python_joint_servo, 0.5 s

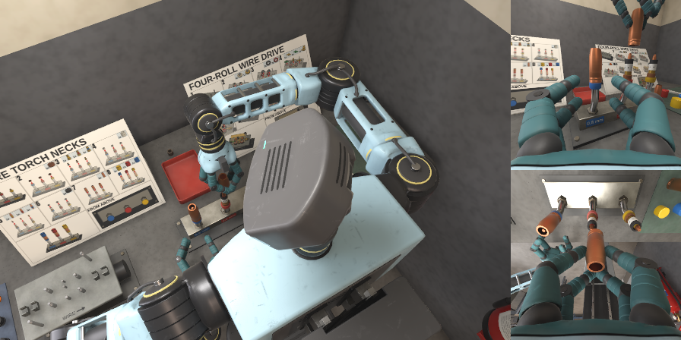R joints 88 13 -85 99 -75 97 -3, 339 29 255, -27 -1 -96, 1 -100 1, 21, tips 19 -18 130, 19 18 131, -19 5 130, -19 -5 130. L joints 29 55 -121 111 -101 -92 -141, 290 152 120, 90 -38 22, -39 -92 0, 42, tips 19 29 131, 19 -30 132, -19 -29 131, -19 29 131. Torso joints 781. Base. Camera -88 165 1079, 45 -23 -86, -49 -87 -2
right.servo_j([1.544, 0.228, -1.476, 1.722, -1.316, 1.690, -0.056])
right.gripper.move(0.021)
right.move_thumb(0.019, -0.018, 0.130)
right.move_index(0.019, 0.018, 0.131)
right.move_middle(-0.019, 0.005, 0.130)
right.move_ring(-0.019, -0.005, 0.130)
left.servo_j([0.508, 0.963, -2.106, 1.942, -1.766, -1.598, -2.454])
left.gripper.move(0.042)
left.move_thumb(0.019, 0.029, 0.131)
left.move_index(0.019, -0.030, 0.132)
left.move_middle(-0.019, -0.029, 0.131)
left.move_ring(-0.019, 0.029, 0.131)
torso.move(0.781)
base.move(0.000, 0.000, 0.000)

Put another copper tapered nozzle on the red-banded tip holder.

right.servo_j([1.523, 0.200, -1.496, 1.703, -1.346, 1.658, -0.055])
right.gripper.move(0.006)
right.move_thumb(0.019, -0.007, 0.127)
right.move_index(0.019, -0.001, 0.123)
right.move_middle(-0.019, -0.011, 0.121)
right.move_ring(-0.019, 0.012, 0.121)
left.move_index(0.019, -0.029, 0.131)
left.move_middle(-0.019, -0.028, 0.131)
